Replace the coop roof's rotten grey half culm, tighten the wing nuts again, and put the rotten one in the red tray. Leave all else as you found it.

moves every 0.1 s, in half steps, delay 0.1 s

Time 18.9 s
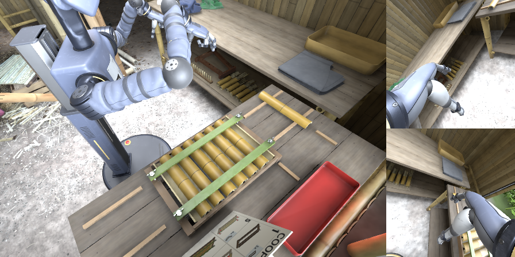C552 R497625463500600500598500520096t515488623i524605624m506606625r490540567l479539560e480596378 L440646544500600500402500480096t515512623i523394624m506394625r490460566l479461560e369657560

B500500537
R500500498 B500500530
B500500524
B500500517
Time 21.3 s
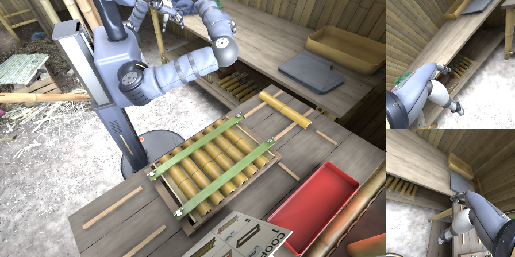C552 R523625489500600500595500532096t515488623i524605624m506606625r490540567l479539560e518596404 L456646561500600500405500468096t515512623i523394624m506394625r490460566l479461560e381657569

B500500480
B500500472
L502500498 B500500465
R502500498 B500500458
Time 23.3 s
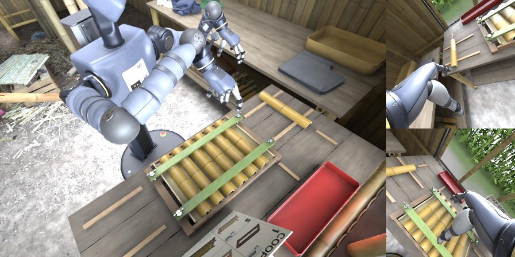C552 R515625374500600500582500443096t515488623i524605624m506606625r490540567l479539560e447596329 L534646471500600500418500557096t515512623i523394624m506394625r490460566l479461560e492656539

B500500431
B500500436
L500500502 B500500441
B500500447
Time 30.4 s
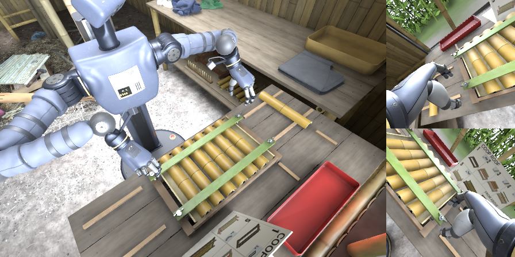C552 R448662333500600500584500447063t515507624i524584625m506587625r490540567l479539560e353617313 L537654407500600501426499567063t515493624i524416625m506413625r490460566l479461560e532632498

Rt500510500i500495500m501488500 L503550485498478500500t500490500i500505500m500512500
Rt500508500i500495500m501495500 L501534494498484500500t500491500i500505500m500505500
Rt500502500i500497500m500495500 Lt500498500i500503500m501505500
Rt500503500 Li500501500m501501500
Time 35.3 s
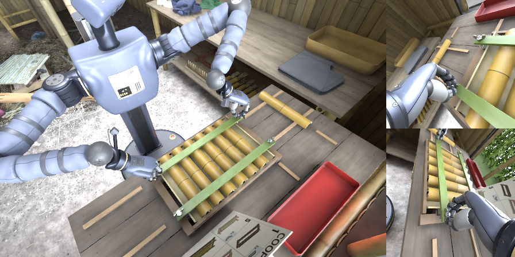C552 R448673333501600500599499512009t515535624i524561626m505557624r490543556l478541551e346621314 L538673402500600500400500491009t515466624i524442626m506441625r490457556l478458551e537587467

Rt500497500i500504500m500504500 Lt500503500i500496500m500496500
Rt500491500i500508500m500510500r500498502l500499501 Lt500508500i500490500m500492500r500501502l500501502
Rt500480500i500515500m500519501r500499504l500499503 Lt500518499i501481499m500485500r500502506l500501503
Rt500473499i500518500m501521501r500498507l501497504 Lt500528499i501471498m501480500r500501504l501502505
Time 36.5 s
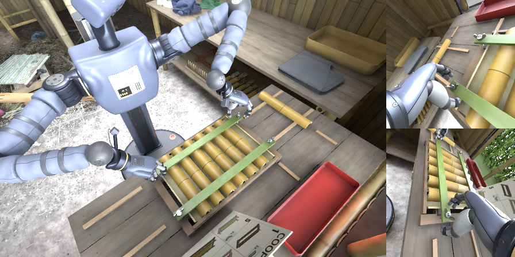C552 R448673333501600500599499512059t515510624i523584626m506584625r490540566l478539559e346622314 L538673402500600500400500491060t515491624i524416625m506416625r490460566l479461559e537588467

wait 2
L519498494
L538496485
L534496480500502500500
L524498478500506500500
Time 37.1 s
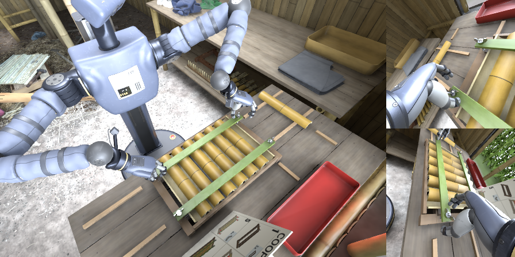C552 R448673333501600500599499512059t515510624i523584626m506584625r490540566l478539559e346622314 L543672400500600500400500491060t515491624i524416625m506416625r490460566l478461559e538588467

L527498484500510500500
R502500500 L537500492500512500500
R520498496 L541500507500512498500t501497500
R537496492500500502500e537492490 L534500523500512498500
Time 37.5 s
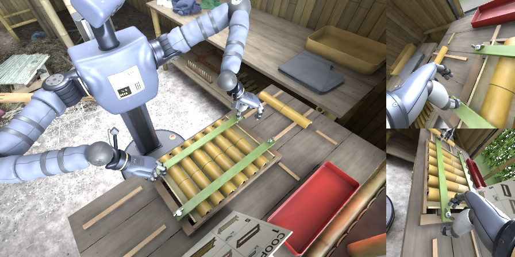C552 R448673333501600500599499512059t515510624i523584626m506584625r490540566l478539559e346622314 L549672398500600500400500499063t515494624i524416625m506416625r490460566l478461559e538588468

R536498486500502502500e533490491 L520500534500512500500t500494500
R524498480500506500500 L503500538500512500500t498493500
R527498482500510500500 L479500535500512500500
R536498488500512498500 L463500525500512500500t496498500
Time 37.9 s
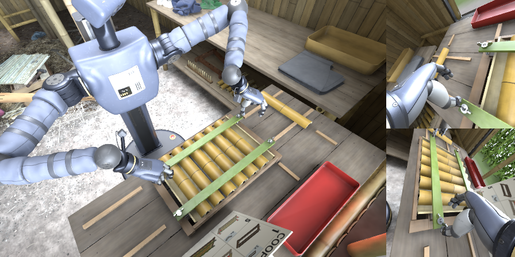C552 R456672329500600500600500508061t516508624i523584626m506584625r490540566l478539559e354620313 L551672405500600500400500508055t518486624i524416625m506416625r490460566l478461559e537596483

R540498503500512498500 L459502507500512500500t495501500
R535500521500512500500t498504500 L459502489500512500500t496504500
R520500532498512500500t499505500 L467500471500512500500t498505500
R503500538500512500500t501506500 L479500460500512500500t500506501
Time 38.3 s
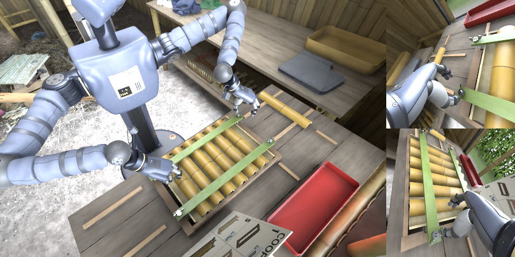C552 R463672331500600500600500500062t513507624i523584626m506584625r490540566l478539559e360620312 L544672405500600500401500516054t512486624i524416625m506416625r490460566l478461559e537597484

R483498535500512500500 L496498454500512500500t502506501
R467500528500512500500t505503501 L511498457500512500500t504504500
R458500512500512500500 L528498469500512500500t505502500
R456502496500512500500t505497501 L537498483498512500500t506499500
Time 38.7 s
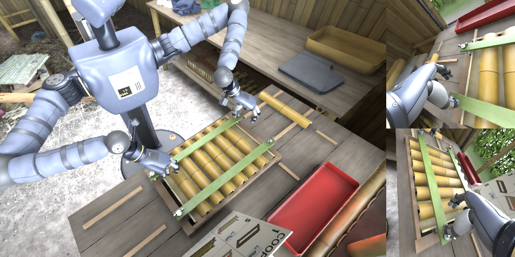C552 R458672337500600500600500490053t514516624i523584626m506584625r490540566l478539559e357620312 L545672395500600501404500526064t512495624i524416625m506416625r490460566l478461559e537590474

R464502475500512500500t503494500 L539498501498512500500t505496500
R475502461500512500500t501493500 L536498516500512500500t504494500
R494500454500512500500t498493500e484492502 L524498532500512500500t501492500
R513500456500512500500t496494500 L507500539500512500500t497492500
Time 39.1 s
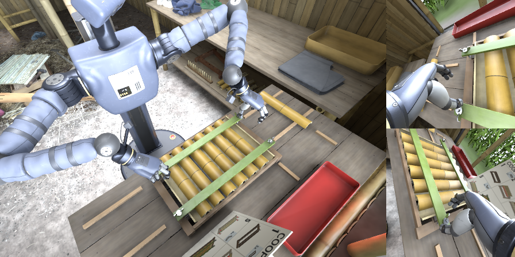C552 R452672331500600500598499482057t520511625i523584626m506584625r490540566l478539559e351621313 L551671397500600500406500534063t520495624i524416625m506416625r490460566l478461559e537594479

R529498467500512500500t495497499 L486502538500512500500t495494500
R539498481500512500500t495500499 L470504531500512500500t493498500
R541498499500512500500t495503499 L458504514502514500500t493502500
R535498517500512500500t497506500 L454502496502514500500t495504500
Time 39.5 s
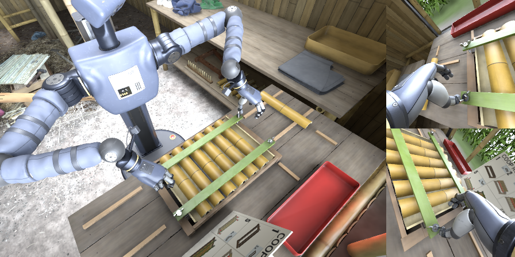C552 R460672326500600500596500472065t514503624i523584626m506584625r490540566l478539559e358620312 L547672403500600500410500543053t515484624i524416625m506416625r490460566l478461559e535609494

R521498530500512500500t499507500 L462500478500512500500t497506500
R506500538500512500500t502507501 L471500463500512500500t500506500
R488500540500512500500t504506501 L488500458500512500500t502505500
R473500533500512500500t506504501 L504498456498512500500t504504501
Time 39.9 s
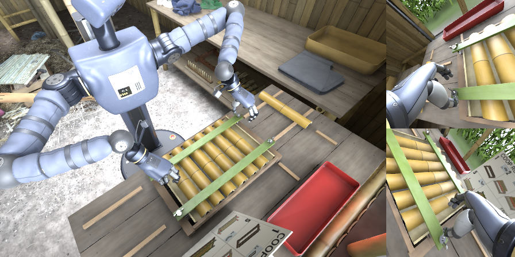C552 R462671331500600500594500465058t510511624i523584626m506584625r490540566l478539559e363620311 L541672398500600501414500551059t510490624i524416625m506416625r490460566l478461559e536600488

R459502517500512500500t506500500 L521498465498512500500t506502501
R453502500500512500500t505497500 L534498478500512500500t507499501
R458502479500512500500t503494500e458494505 L540498495500512500500t506495500
R469500464500512500500t501493500 L537498510498510500500t503492500
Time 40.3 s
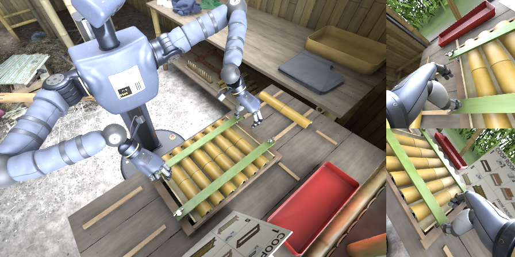C552 R454671333501600500590499457053t518516624i523584626m506584625r490540566l478539559e358621312 L546672392500600501419499558066t516498625i524416625m506416625r490460566l478461559e537595481

R488500458500512500500t498494500 L527498529500510498500t499491500e493562561
R506500456500512502500t496495500 L514500542500512498500t496492500e487594577
R525498464500512502500t495498500 L495502540500512500500t494495500e483630571
R536498478498512500500t494501500 L474504530500514502500t493500500e479666552
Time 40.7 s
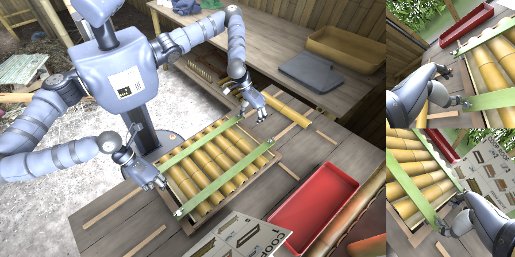C552 R452672324500600500586500448063t519506624i523584626m506584625r490540566l478539559e353620313 L550671398501600499424501565055t520486624i524416625m506416625r490460566l478461559e535606492

R538498496498512498500t495504500 L461504517502514500500e483628522
R537498510500512498500t497506500 L454504504502512500500t496505500e493546504
R526498525500512500500t500507501 L456500485502512500500t498506500e511434493
R512500536500512500500t503507501 L465498473500512500500t501507500e518352471
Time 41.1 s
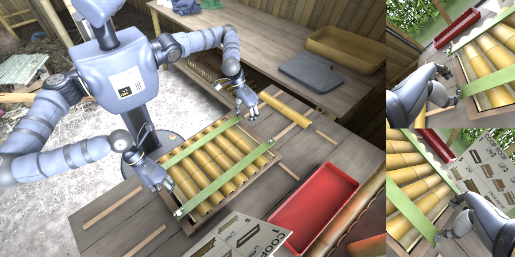C552 R460671324500600500580500441062t510506624i523584626m506584625r490540566l478539559e362620312 L542671400500600500430500572054t511485624i524416625m506416625r490460566l478461559e532630499

R493500541500512500500t505505501 L481498463500512500500t503506500e516342451
R475502536500512500500t506502500 L494500454500512502500t505504500
R462502523500512500500t506498500 L513498458498512502500t506501500
R454502506500512500500t505495500 L528498471498512500500t506498500
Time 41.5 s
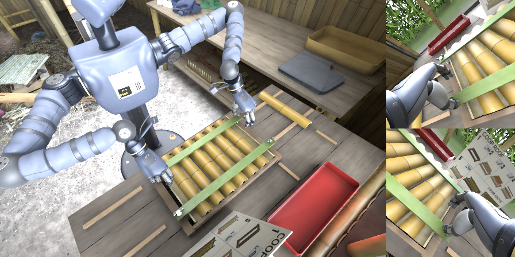C552 R458671331501600500575499434053t514516624i523584626m506584625r490540566l478539559e367620311 L540671392500600501437499578064t512495624i524416625m506416625r490460566l478461559e535601489

R456502487500512500500t502493500 L537498490498512500500t504495500
R463500471500512502500t499493500 L538498506498512500500t502493500
R481500459500512502500t497494500 L532498524500510498500t498492500
R500500455500512500500t495496500 L521500536500512498500t495493501e488606564
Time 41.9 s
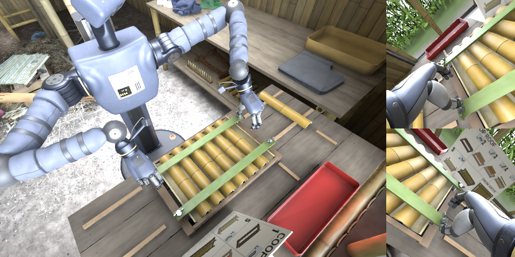C552 R449671326500600500568500426061t520508625i523584626m506584625r490540566l478539559e358620312 L547671392500600500445500583060t522491624i524416625m506416625r490460566l478461559e535602491

R514500464500510500500t495499500e508494498 L502502536500512500500t493496501e483676563
R525498476500510500500t495502500 L485506532500512502500t493500500e477682536
R534498486500510500500t496505500 L476504528502512500500t494503500e473632518
R536498498500510500500t498506500 L461504517502512500500t496506500e479576509
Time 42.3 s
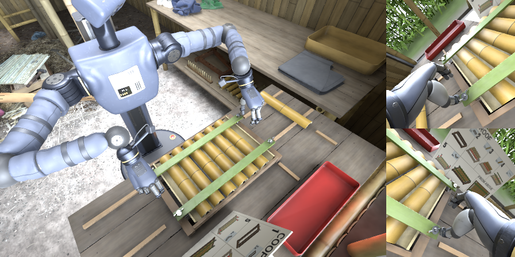C552 R454671321500600500562500421065t513504624i523584626m506584625r490540566l478539559e362620312 L546671398500600499452501588053t514484624i524416625m506416625r490460566l478461559e531635500

R532498513500512498500t500507500 L456502504502512500500t498507500e492528500
R522498532500512498500t503507500 L463500492502510500500t501507500
R507500541500512500500t505506500 L474500483500508500500t503505500
R489500541500512500500t506503500 L484498483500506500500t505504500
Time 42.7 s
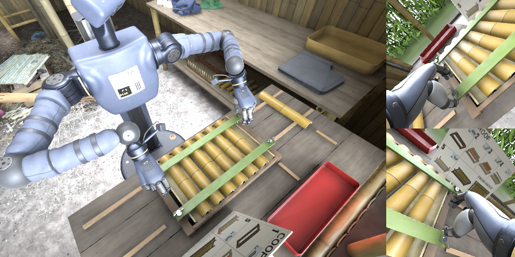C552 R459671325501600500555500416055t511514624i523584626m506584625r490540566l478539559e371620311 L538671397500600500459500591060t510491624i524416625m506416625r490460566l478461559e531635499

R473502533500512500500t506499500 L491498488t506502500
R459502519500512500500t505496500 L495498495t506500500
R456502504500512502500t503494500 Lt505498500
R463500490500510502500t500492500 Lt504497500
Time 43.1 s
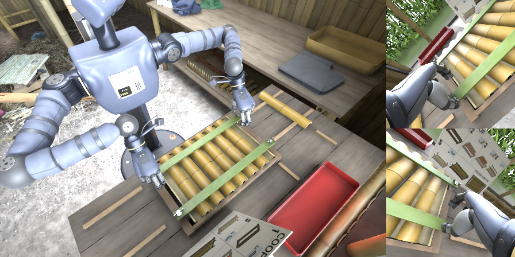C552 R453671330501600500548500412053t519515624i523584626m506584625r490540566l478539559e370620311 L537671396500600500460500592063t514494624i524416625m506416625r490460566l478461559e532630498

R473500481500508500500t497493501 Lt503496500
R482500482500506500500t495494501
R489500486500504500500t494497500 Lt502496501
Rt494500500 Lt502495501
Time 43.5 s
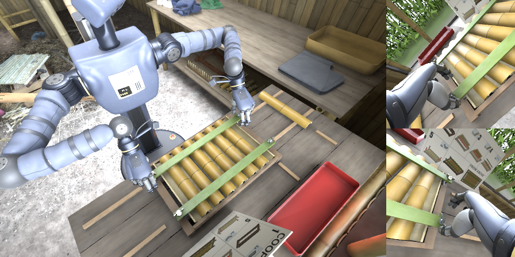C552 R448671327500600500543500410063t519506625i523584626m506584625r490540566l478539559e365621311 L537671396500600500460500592062t516493624i524416625m506416625r490460566l478461559e532630498

Rt494502500
Rt495503500 Lt502495500
Rt496504500 Lt501496500
Rt497505500
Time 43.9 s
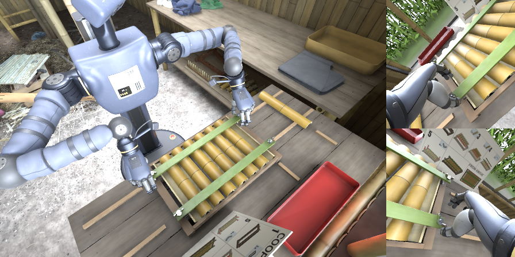C552 R448671326500600500542500409063t514506625i523584626m506584625r490540566l478539559e364621311 L537671396500600500460500592059t516491625i524416625m506416625r490460566l478461559e532630498

hold
Rt499505499 Lt500496500
hold
Rt500504499
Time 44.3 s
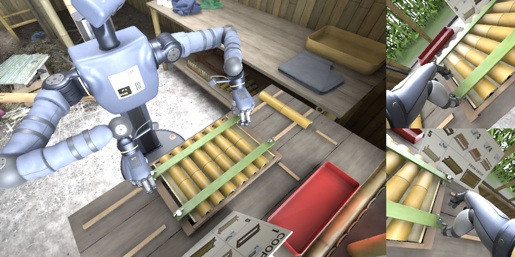C552 R448671326500600500542500409060t513508624i523584626m506584625r490540566l478539559e364621311 L537671396500600500460500592059t516490625i524416625m506416625r490460566l478461559e532630498

Rt500504500 Lt499497499
Rt501504500
hold
Rt501504500
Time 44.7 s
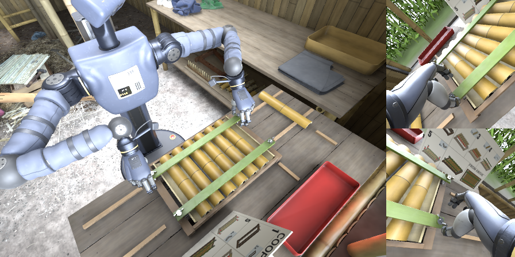C552 R447671326500600500542500409060t514509624i523584626m506584625r490540566l478539559e364621311 L537671396500600500460500592059t515490624i524416625m506416625r490460566l478461559e532630498

R501500504500504500500t501502500i500494500m500493500e510492500 L500500500500504500500t500498500i500507500m500507500
R504502516500512500500i500489500m500488500 L502502508500512500500t500499501i500512500m500512500
R505504530500518500500t501501501i500488500m500488500 L504504518500516500500i500512500m500512500e481546517
R504506536500520502500t501504501i500499500m500499500 L506506525500520502500t500496500i500501500m500501500
